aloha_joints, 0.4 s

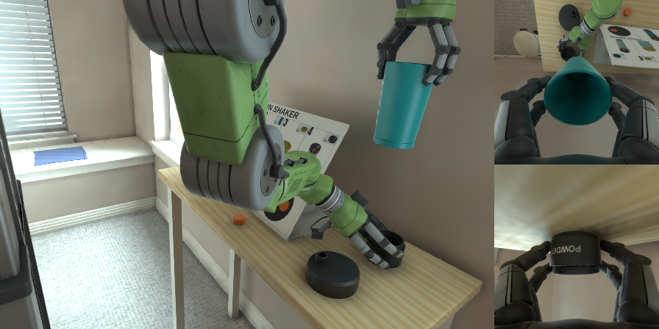R joints -29 6 1 68 104 76 158, 552 -148 30, 61 -50 -62, 64 77 0, 69, tips 18 -44 147, 18 41 146, -18 40 147, -18 -43 146. L joints -32 48 43 22 118 150 59, 581 -109 384, -1 1 -100, 1 100 1, 74, tips 19 47 147, 18 -43 147, -18 -43 147, -18 47 147. Torso joints 839. Base. Camera -41 -446 420, 55 76 -35, 82 -57 5
[-0.553, 0.837, 0.748, 0.385, 2.054, 2.619, 1.034, 0.59, 0.019, 0.047, 0.147, 0.018, -0.043, 0.147, -0.018, -0.043, 0.147, -0.018, 0.047, 0.147, -0.508, 0.109, 0.021, 1.190, 1.818, 1.323, 2.751, 0.55, 0.018, -0.044, 0.147, 0.018, 0.041, 0.146, -0.018, 0.040, 0.147, -0.018, -0.043, 0.146, 0.839, 0.000, 0.000, 0.000]

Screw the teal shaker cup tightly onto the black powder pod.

[-0.605, 0.773, 0.376, 0.733, 2.223, 2.407, 1.891, 0.47, 0.018, 0.036, 0.147, 0.019, -0.020, 0.144, -0.017, -0.020, 0.144, -0.017, 0.020, 0.144, -0.507, 0.088, 0.068, 1.156, 1.817, 1.318, 2.758, 0.43, 0.018, -0.032, 0.146, 0.018, 0.018, 0.143, -0.018, 0.017, 0.143, -0.018, -0.016, 0.142, 0.839, 0.000, 0.000, 0.000]
